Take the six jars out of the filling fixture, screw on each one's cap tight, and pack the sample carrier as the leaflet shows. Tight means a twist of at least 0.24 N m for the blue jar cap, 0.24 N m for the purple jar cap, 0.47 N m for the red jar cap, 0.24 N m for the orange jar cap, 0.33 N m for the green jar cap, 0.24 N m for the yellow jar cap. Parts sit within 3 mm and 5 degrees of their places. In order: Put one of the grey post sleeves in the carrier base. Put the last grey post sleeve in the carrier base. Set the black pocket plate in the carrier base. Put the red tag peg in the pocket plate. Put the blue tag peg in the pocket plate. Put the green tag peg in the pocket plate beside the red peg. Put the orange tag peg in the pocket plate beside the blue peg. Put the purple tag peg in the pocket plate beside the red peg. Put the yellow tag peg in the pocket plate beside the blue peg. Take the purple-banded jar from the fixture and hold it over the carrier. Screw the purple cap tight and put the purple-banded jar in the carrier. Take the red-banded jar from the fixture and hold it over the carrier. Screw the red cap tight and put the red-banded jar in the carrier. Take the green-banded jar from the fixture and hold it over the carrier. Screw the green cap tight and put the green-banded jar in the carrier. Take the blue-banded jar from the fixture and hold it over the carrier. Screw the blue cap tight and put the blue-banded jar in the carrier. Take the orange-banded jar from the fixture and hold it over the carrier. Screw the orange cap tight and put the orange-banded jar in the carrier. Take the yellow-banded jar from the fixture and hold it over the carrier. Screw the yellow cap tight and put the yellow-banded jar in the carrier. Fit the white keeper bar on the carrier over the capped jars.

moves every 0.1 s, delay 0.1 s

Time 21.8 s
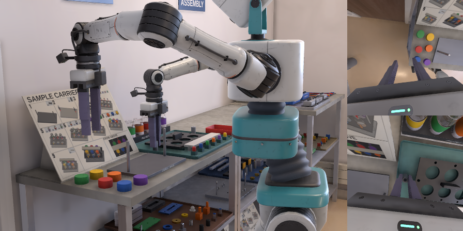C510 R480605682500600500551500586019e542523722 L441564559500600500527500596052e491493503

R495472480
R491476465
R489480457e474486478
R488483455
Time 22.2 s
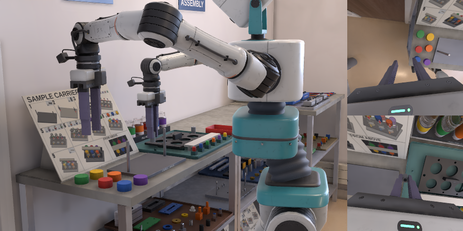C510 R477593671500600500551500586019e537519718 L441564559500600500527500596052e491493503

R488483454
R488483453
R488484453
R488484454
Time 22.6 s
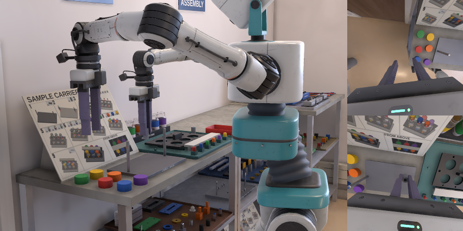C510 R472586651500600500551500586019e525514706 L441564559500600500527500596052e491494503

R488484454e479490465
R488484454e481489463
R488484454e482491460
R488484454
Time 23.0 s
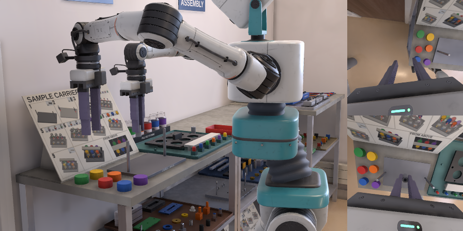C510 R466578628501600500551499586019e514509686 L441564559500600500527500596052e491494503

R488485453
R489488455
R491498465
R494506477
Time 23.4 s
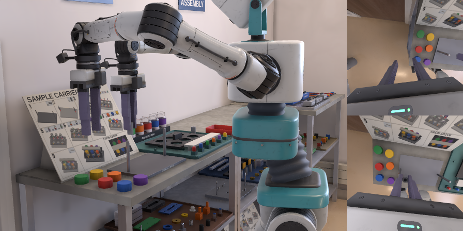C510 R461574610501600500551499586019e509509668 L441564559500600500527500596052e491494503

R496508489
R498506497
hold
hold
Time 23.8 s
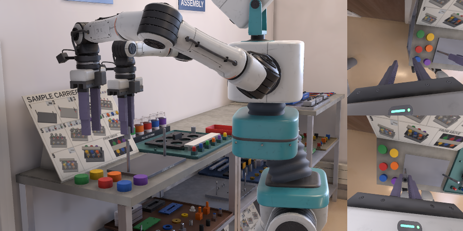C510 R460576607500600500551500586019e508510665 L441564559500600500527500596052e491494503

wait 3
R500501501
hold
R500502501
R500504501
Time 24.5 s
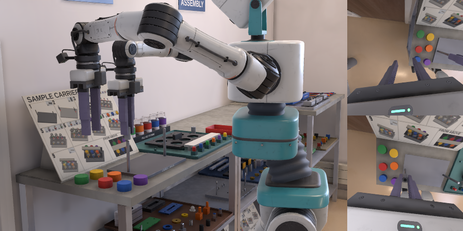C510 R460576607500600500551500586019e508510665 L441564559500600500527500596052e491494503

R500506501
R500506500
R500506500e501499501
R500506500
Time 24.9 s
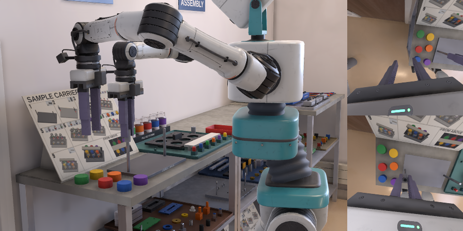C510 R460579607500600500551500586019e508511666 L441564559500600500527500596052e491494503

hold
hold
R500502500
R500513500
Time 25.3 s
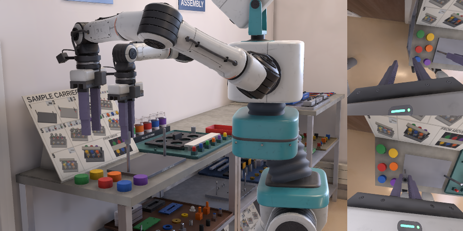C510 R460580607500600500551500586019e508511666 L441564559500600500527500596052e491494503

R500525501
R500532501
R500534501
R500531501
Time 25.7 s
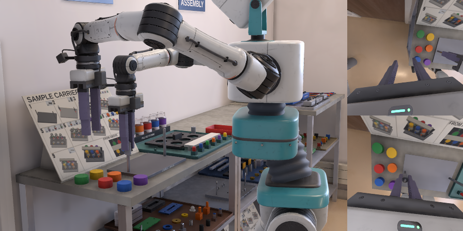C510 R460591607500600500551500586019e507516666 L441564559500600500527500596052e491494503

R500526501
R500518501
R500512501e499503497
R500511501
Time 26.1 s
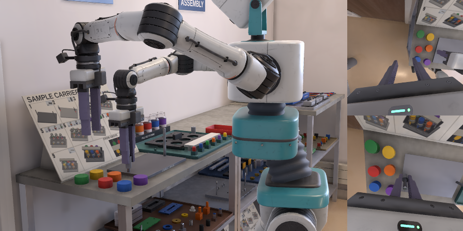C510 R460601607500600500551500586019e507522666 L441564559500600500527500596052e491494503

R500510500
hold
R500502501
hold
hold
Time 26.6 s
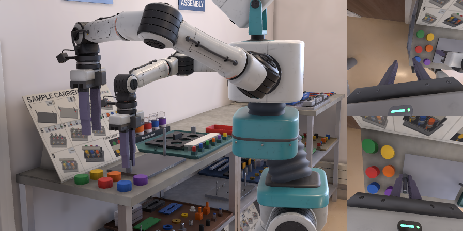C510 R460603607500600500551500586019e507523666 L441564559500600500527500596052e491494503

R500500500
hold
hold
hold
R500500500500500500521
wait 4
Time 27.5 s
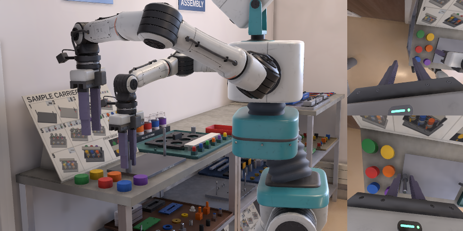C510 R460603607500600500551500586040e506523666 L441564559500600500527500596052e491494503

hold
R500495500
R500481500
R500466500
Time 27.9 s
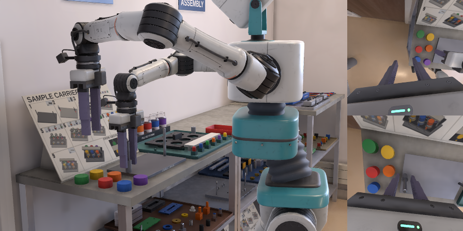C510 R460600607500600500551500586040e507522666 L440564559500600500527500596052e491494503

R500453500
R503451506e504473506
R509461520e507474520
R515475535e511483537
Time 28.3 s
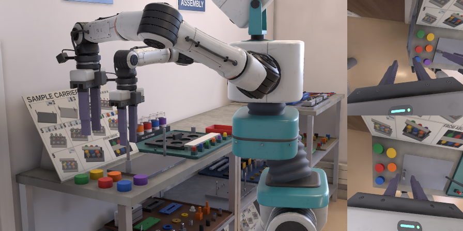C510 R461582609500600500551500586040e508514667 L441564559500600500527500596052e491494503

R519488545
R521497550
R522500552
R522500552e526498547
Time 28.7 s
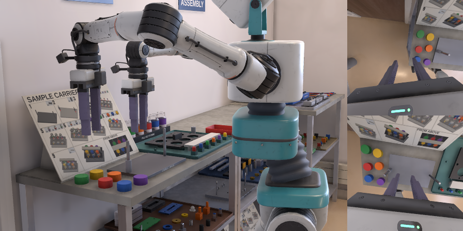C510 R471578632499600500551501586040e517509692 L441564559500600501527499596052e491494503

R522500552
R522500552
R522500552
R522501552
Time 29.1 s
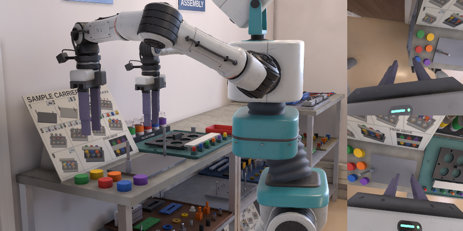C510 R480577654499600499551501586040e531510711 L441564559500600501527499596052e491494503

R522502552e538504532
R523504552e541502529
R522505551e541507526
R522507551e542510523
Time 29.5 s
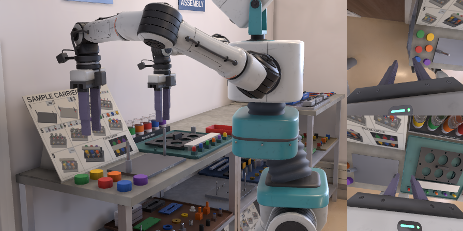C510 R489578674499600499551501586040e544511722 L441564559500600501527499596052e491494503

R522508551
R521507551
R522507551
R522508551
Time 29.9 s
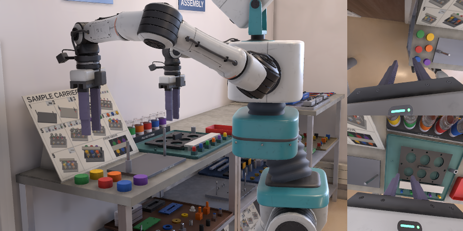C510 R498581696500600499551501586040e563516731 L441564559500600501527499596052e491494503

R522508551
R521507551
R521507551
R522507551
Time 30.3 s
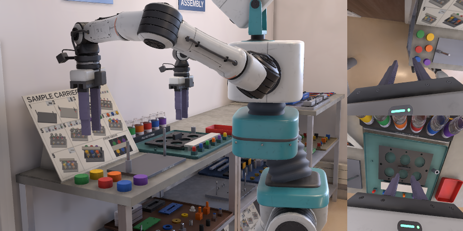C510 R508585719500600499551501586040e580521734 L441564559500600501527499596052e491494503

R522507551
R521508550
R520509549
R517511541
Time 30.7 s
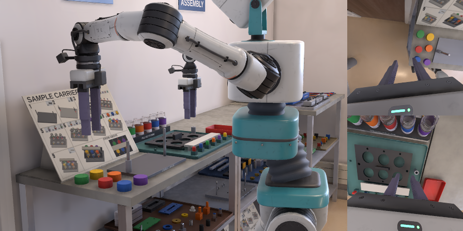C510 R518589743500600499551501586040e592524734 L441564559500600500527500596052e491494503

R510518524
R504520509
R501512503
hold
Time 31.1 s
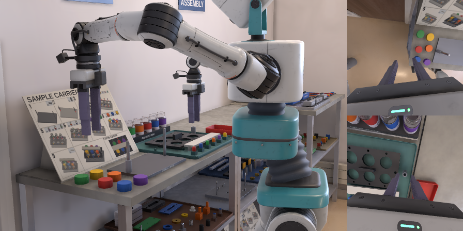C510 R521595750500600500551500586040e594525733 L441564559500600500527500596052e491494503

hold
hold
hold
R498503499
R496507499
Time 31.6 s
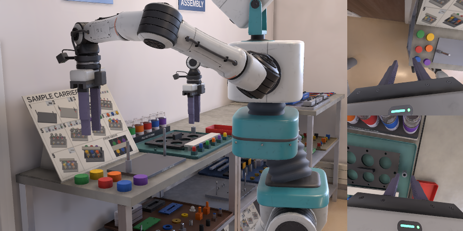C510 R520596750500600500551500586040e594525733 L441564559500600500527500596052e491494503

R497513500500501500500
R499517500
R500519500
R500517500
